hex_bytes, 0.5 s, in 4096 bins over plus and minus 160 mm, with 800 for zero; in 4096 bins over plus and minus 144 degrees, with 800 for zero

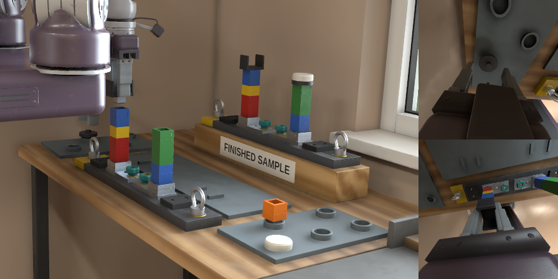R -190 239 1531, 0 100 0, 55 0 -84, 32. L -318 375 1875, 0 100 -1, 49 -1 -87, 66. Base. Camera 448, 1 22 98, 100 -4 0

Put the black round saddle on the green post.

7FD818807800800800FFF7FE81C82A8008008004CB800800800
